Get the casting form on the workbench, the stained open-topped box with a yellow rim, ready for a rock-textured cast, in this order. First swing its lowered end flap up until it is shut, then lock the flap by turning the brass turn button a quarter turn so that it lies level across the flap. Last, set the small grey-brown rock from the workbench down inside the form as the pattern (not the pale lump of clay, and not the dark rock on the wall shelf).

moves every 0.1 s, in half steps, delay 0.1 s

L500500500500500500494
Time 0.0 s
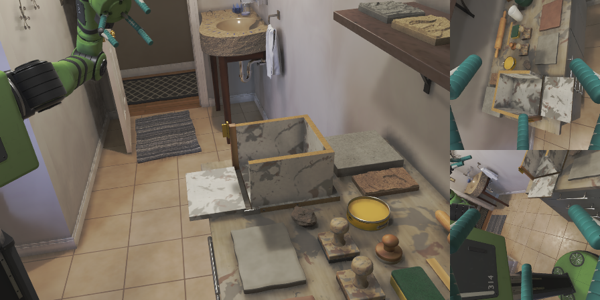C531 R404572369552537577575524439102e339610315 L446558482558553439421521443102e392590541

L507504486505494504500
L521508463511486512487
L537518437519480519500
L551528416524476523494
L563544405522474522500
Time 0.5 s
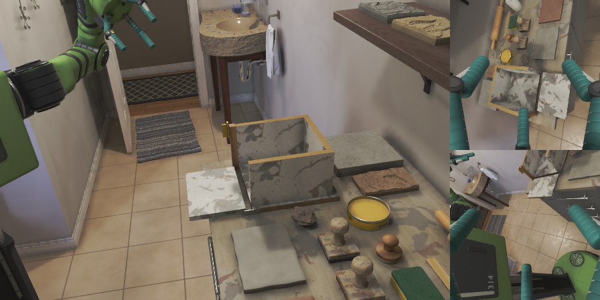C531 R404572370552537577575523439102e339610315 L451560473559564450425519437082e398578541

L570556404518476521493e617420469
L573568407511480517500e625454459
L573576413505486515494e622480449
L571582419500488511500e604502452
L569588423499490510493e591514451
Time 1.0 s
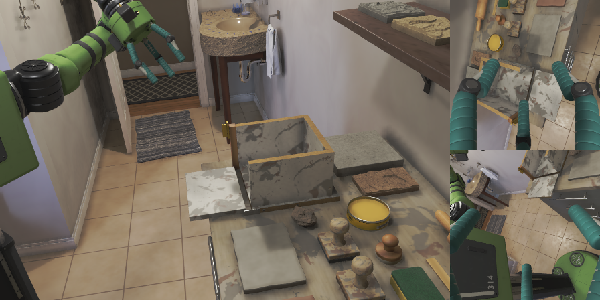C531 R404572370552537577575524439102e339610315 L467575454555576465432516428069e424568533

L566596428498492506500
L562602433497494503493
L557610441494496500500
L551616450492500497494
L542624464491506497500
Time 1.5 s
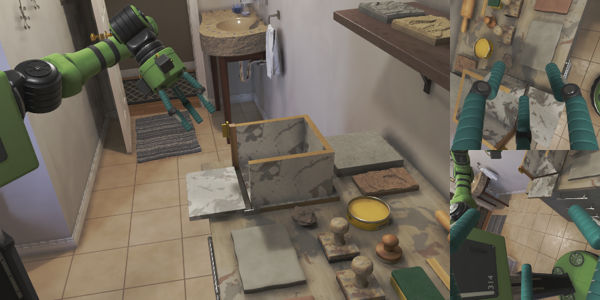C531 R404572369552537577575524439102e339610315 L479595440554577466435512425051e435571526

L531628477489514494493
L514632496485522495500
L493632513482528498494
L471626528478532503500
L453618537475536506493
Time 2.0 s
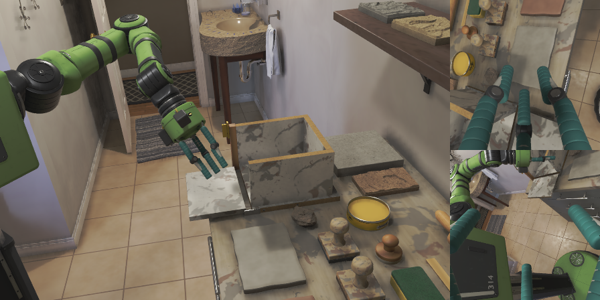C531 R404572369552537577575524439102e339610315 L483623437550572451426506433034e431569528

L439608540469534510500
L431598539466530513494
L425590537464526517500
L422584534462522518493
L420582536461516520500
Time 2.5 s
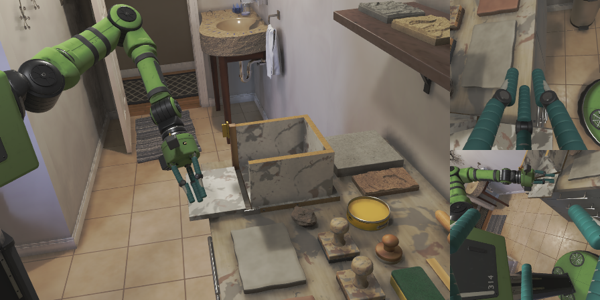C531 R404572370552537577575524439102e339610315 L468647445528559424413482455012e426564530

L417580539459512522488
L416580545459506522500
L418582554459500522500
L426582567461490520500
L437580582464482517500
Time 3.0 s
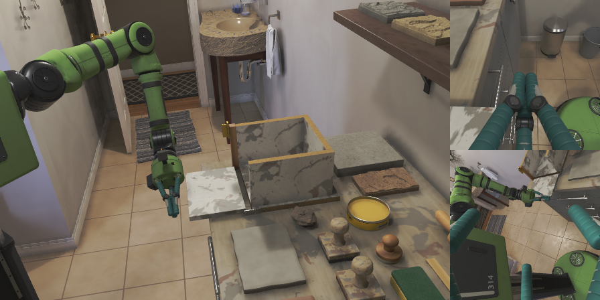C531 R404572369552537577575524439102e339610315 L452663454517538409415459467002e431574528

L453574598473472512500
L470566610479464505500
L482554617487456500500
L494542619493454495500
L499530618498452495500
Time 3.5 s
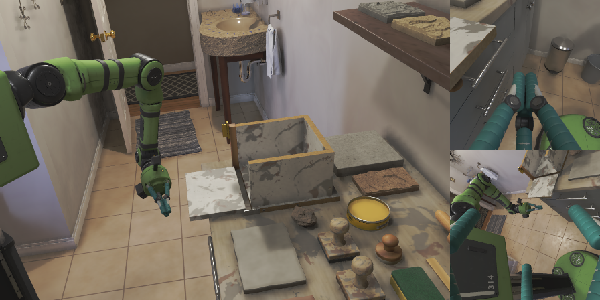C531 R404572370552537577575524439102e339610315 L443678477536523410427447457002e435594524

L504522616500450494500
L503512611502450494500
L502506609503450492500
L501500600502454494500
L501496587502458494500
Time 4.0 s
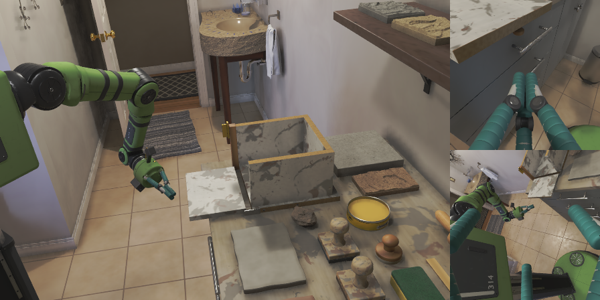C531 R404572370552537577575524439102e339610315 L443682504568521430446450432002e428607524

L502496562501468496500
L503496533
hold
hold
hold
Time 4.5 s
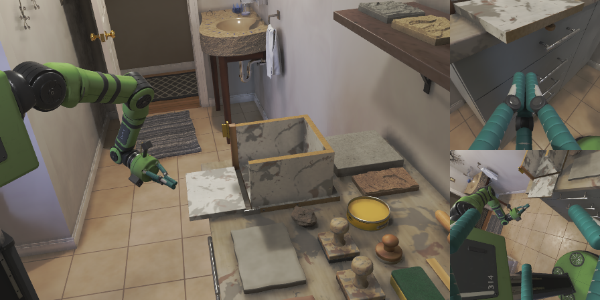C531 R404572369552537577575524439102e339610315 L443681511578521440455451425002e426608525

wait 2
L517516487
L535530474
L553530457
L565520448499498502500
L572506445
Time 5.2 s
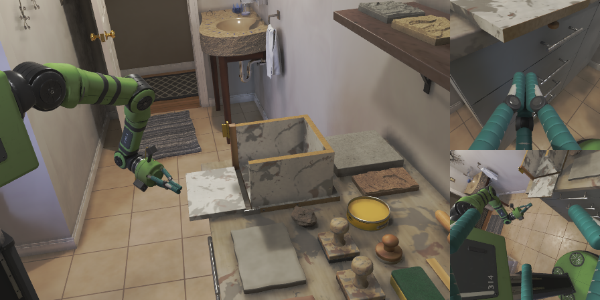C531 R404572370552537577575524439102e339610315 L448685508578520440455451425002e426610523

L572498447
L555482458
L536468470502498501500
L516452484502494501500
L505442493500490500500
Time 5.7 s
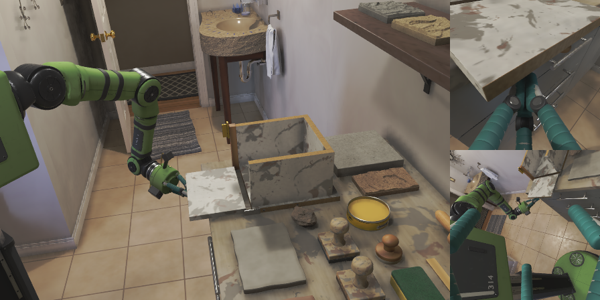C531 R404572369552537577575524439102e339610315 L461682497579521442457451424002e432601524

L501432498500486500500
L506422500500482500500
L515414501501480503500
L525408502499476502500
L537410504499474502500
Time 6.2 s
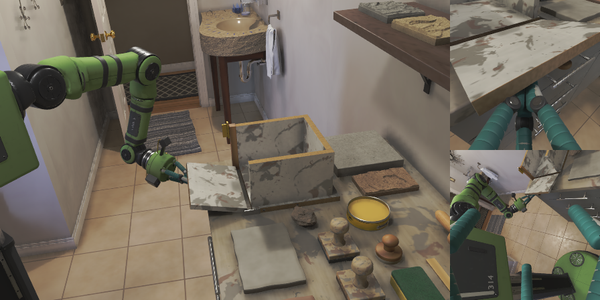C531 R404572370552537577575524439102e339610315 L462669497584522451466451420002e433589526

L547414506499472502500
L561422507502470501500e482414509
L569430507502470501500e478422507
L567446509501474503500
L561460508499478502500
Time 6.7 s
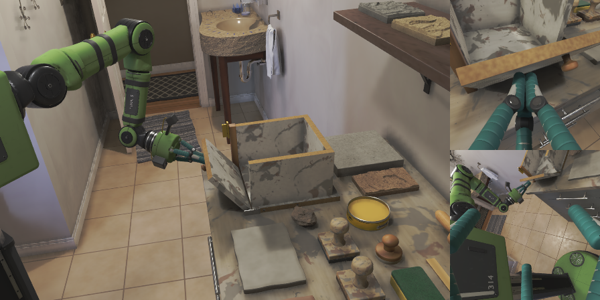C531 R404572370552537577575524439102e339610315 L475650498593524472487451414002e430566528

L554474508500482500500
L549482506500484500500
L539488505502488501500
L532492505501490503500
L530494504499492502500
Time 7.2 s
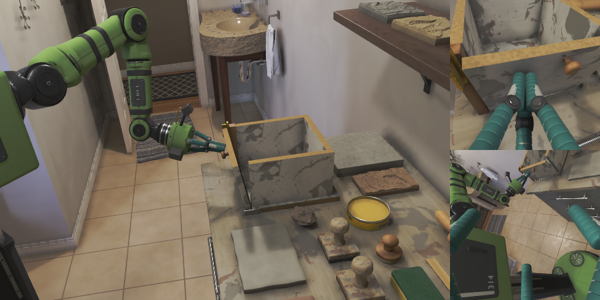C531 R404572370552537577575524439102e339610315 L486645499595525484498452412002e429563529

L528496504500492500500
L520496503
hold
hold
hold
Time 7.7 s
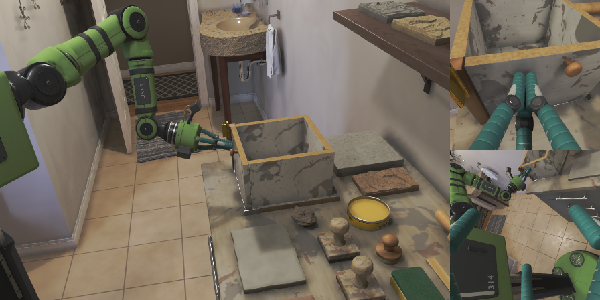C531 R404572369552537577575524439102e339610315 L490644500596526488502452412002e429563529

L473500510
L447498524
L433492553
L443482584
L461474605
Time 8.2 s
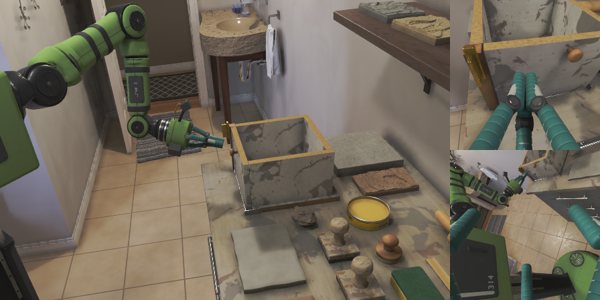C531 R404572369552537577575524439102e339610315 L482643505596526488502452412002e428561528

L480472612
L513478585
L538486549
L544494509
L534496482
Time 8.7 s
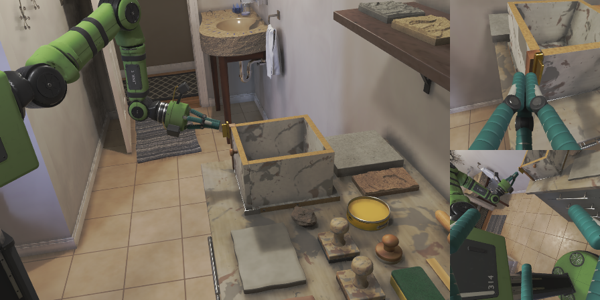C531 R404572370552537577575524439102e339610315 L482638523596526487501452413002e426554528

L520496467
L509494461
L506496460
L506498460
L505506461
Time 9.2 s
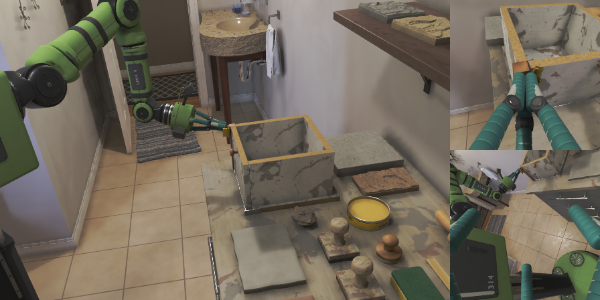C531 R404572370552537577575524439102e339610315 L486637516596526488502452412002e425553527

L504512463
L504518472
L503518478
L502514488
hold
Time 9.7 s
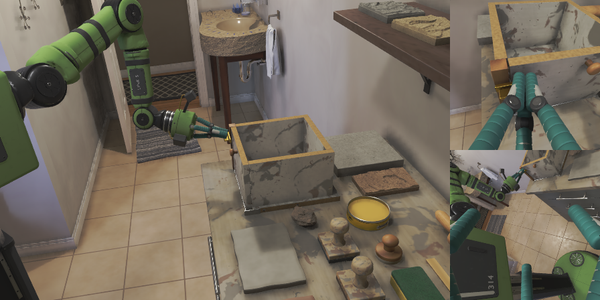C531 R404572369552537577575524439102e339610315 L486640510596525488502452412002e427556528

hold
L501506498
hold
L496502499
L479486499
L456468497499500502515
L439448487503498499508
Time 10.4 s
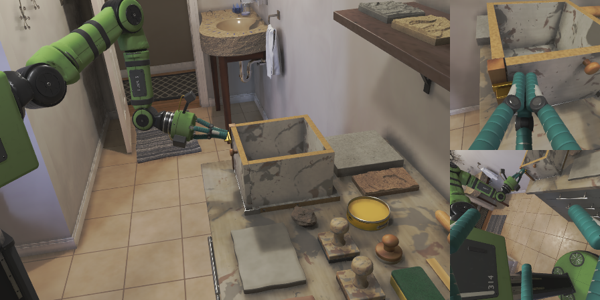C531 R404572370552537577575524439102e339611315 L486640510596525488502452412002e427556528

L441442469505498493516
L486444444507496486500
L541450425510494482522
L582454412510494482500
L592456407511494487518
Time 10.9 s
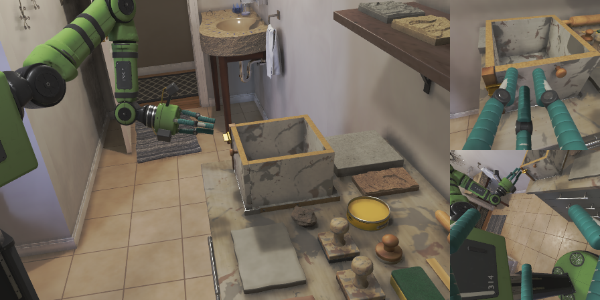C531 R403572369552536577575523439102e339610315 L479628502598520491501455411029e424550527

L587456403513496492500
L582454399514498496522
L579458396516500503500
L580464392518502510524
L580478392521504518500
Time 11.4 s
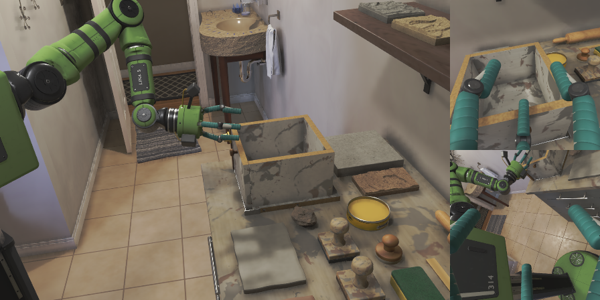C531 R404572369552537577575523439102e339610315 L500618479599516496502465406068e429561528

L580492392524504528508
L572510402524506534500
L565526412525506538500
L553542427522506540500
L545552437522506541500
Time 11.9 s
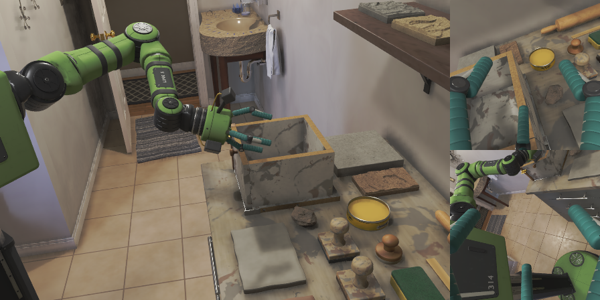C531 R404572369552537577575524438102e339610315 L514618460594534498505482402083e438577523

L537562449521506543500
L532566458521506543500
L525572466521506543500e537552437
L519574475521506543500
L515576482522506541500
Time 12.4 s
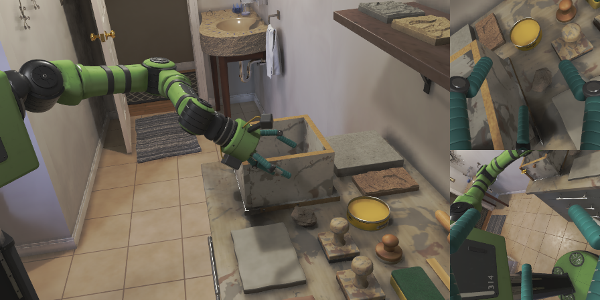C531 R404572369552537577575524438102e339610315 L523631449578562502504499400083e448595510

L512576489522504541500
L509576499522504541500
L507574505522502541500
L505568510521502537500
L503558510517502531500
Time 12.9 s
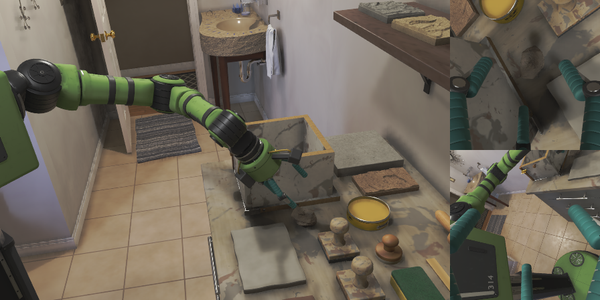C531 R404572369552537577575524438102e339610315 L525647447555582512498516401083e454602497

L501536509512502519500
L501516504
L499504502501500503500
hold
hold
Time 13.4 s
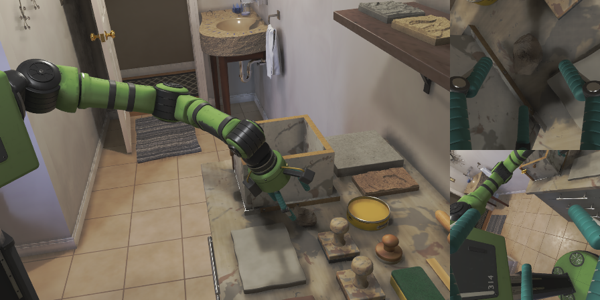C531 R404572369552537577575524439102e339610315 L526655448543588519494524403083e456604490

L506520502
L513540505
L518558508
L522558510
L522552510
